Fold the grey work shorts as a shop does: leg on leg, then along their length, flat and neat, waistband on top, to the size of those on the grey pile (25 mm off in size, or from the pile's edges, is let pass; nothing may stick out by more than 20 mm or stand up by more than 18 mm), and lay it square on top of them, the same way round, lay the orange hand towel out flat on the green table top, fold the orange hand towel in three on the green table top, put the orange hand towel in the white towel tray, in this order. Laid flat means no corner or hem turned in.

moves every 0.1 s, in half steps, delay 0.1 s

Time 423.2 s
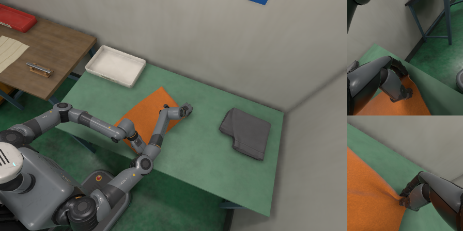C564 R539788392506600506569491572000t516535624i524551625m506552624r487547621e478731292 L469789323499600501428499569021t518464620i526430623m506424623r485424621e367743363

L505502496t500498501i500504500m500505500r500505500
L505502496t499505503i500501501r501507500
L505502496t499506503i500499501m500502501
Lt499505502m500501501r500505500
Lt500504501m500501501r500504500
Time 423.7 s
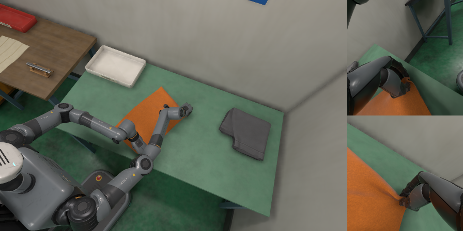C564 R538788392506600506569491572000t516535624i524551625m506552624r487547621e478731292 L470789322499600501428499569016t517465622i525433624m506430623r485432621e368743363

Lt500504501
hold
Lt500503501
Li500498501m500499501
L500502500t500503501
R500500500 L500496500
R500498500503502499500 L500488500r500501500
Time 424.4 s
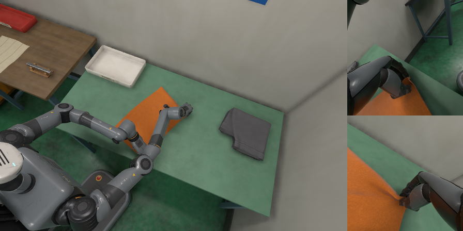C564 R538788392507600506569491572000t516535624i524551625m506552624r487547621e478731292 L470789322499600501428499569022t517470623i526431625m506430624r486435621e368743363

R500496500504502498500 L500480500500498500500
R498496499505500496500 L500474500t499504500i500501500m500502500r500498500
R498494499505500496500 L500472500498496499500t499509500i500496500m500497500r499491500
R500494500505502496500e514504480 L500470500t500513500i501491500m500492500r499487500
R500494500507502495500e516506481 L499470502498494499500
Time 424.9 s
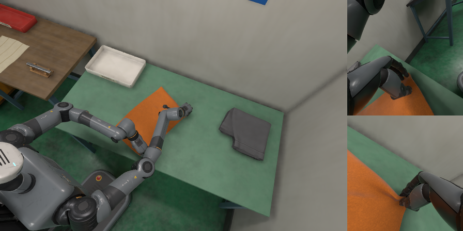C564 R538787392510599510569486571000t516535624i524551625m506552624r487547621e481733288 L470782322500600500426500567036t517479624i526427625m506427625r485427621e368741364

R501492498508502493500 L498472503500488500500
R498490499509500492500 L493472508500482500500t500502500r500498500
R498490499509500492500 L486470513500480500500
R498490499509502492500 L479470520500478500500
R497490501511502490500 L473472526500476500500
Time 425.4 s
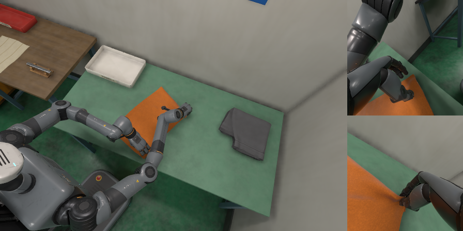C564 R538784392517597517568476569000t516535624i524551625m506552624r487547621e484736282 L468775324500600500418500557046t517485624i526422625m506422625r485422621e363740366

R499488502512502488500 L468474530500476500500
R497488501512502488500 L467474532502474501500
R498488499513502486500 L467476532502472501500
R498488499514502487500 L467476529500472500500
R497488501514500487500 L468478528500472500500
